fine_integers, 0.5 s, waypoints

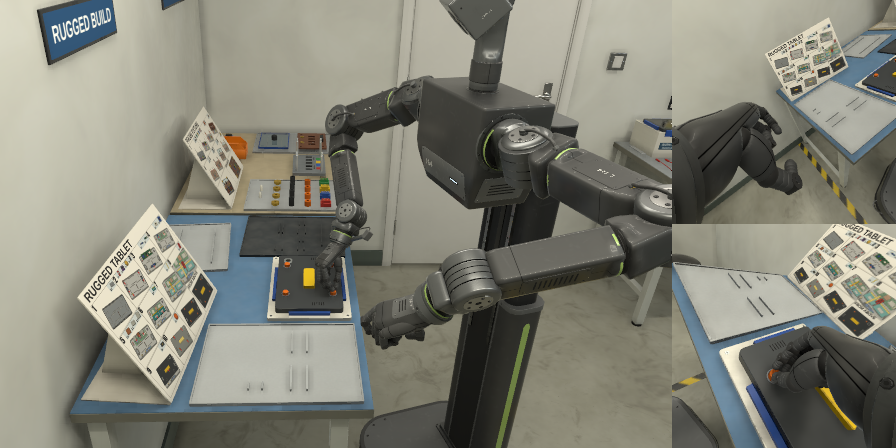R 320 -158 50, -8 29 -95, 97 26 0, 2, tips 13 32 105, 20 46 105, 6 47 105, -9 34 55, -18 32 50. L 401 373 307, -13 -28 -95, -91 42 0, 26, tips 13 -13 90, 13 -66 92, 6 -36 62, -8 -34 55, -18 -32 50. Base. Camera 730 1010 875, -30 -84 -46, -95 32 3
32041,-15799,5013,-17617,-22903,-2681,183,1285,3210,10451,2001,4587,10538,563,4721,10532,-878,3378,5495,-1777,3234,5043,40110,37307,30678,15364,-24182,2438,2563,1285,-1289,9016,1329,-6582,9180,564,-3644,6206,-819,-3421,5535,-1788,-3247,4986,0,0,0

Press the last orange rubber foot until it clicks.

31954,-15727,4470,-17525,-22798,-2755,0,1380,4473,10069,1824,3733,10372,480,3944,10311,-878,3378,5295,-1683,3248,4828,40135,37364,30645,15365,-24186,2446,2535,1281,-1285,9014,1350,-6509,9179,565,-3645,6216,-825,-3475,5467,-1815,-3324,4938,-11,8,2
